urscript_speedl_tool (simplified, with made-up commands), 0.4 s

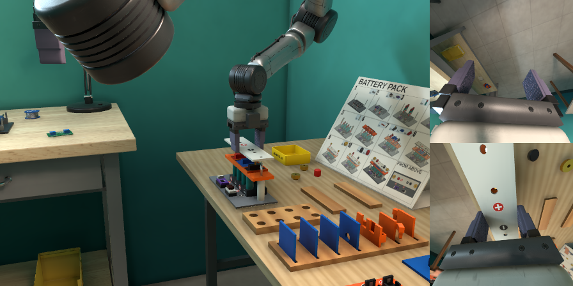R 80 313 1111, 0 100 0, 95 0 30, 56. L -229 45 714, 0 100 0, -23 0 -97, 94. Base. Camera 439, 0 26 96, 100 1 0

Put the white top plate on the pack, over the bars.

right: speedl(in_tool([0.000, 0.000, 0.024, 0.00, 0.00, 0.00]), a=5)
right: rq_move(134)
left: speedl(in_tool([0.000, 0.000, 0.000, 0.00, 0.00, 0.00]), a=5)
left: rq_move(0)
set_base([0.000, 0.000, 0.000])
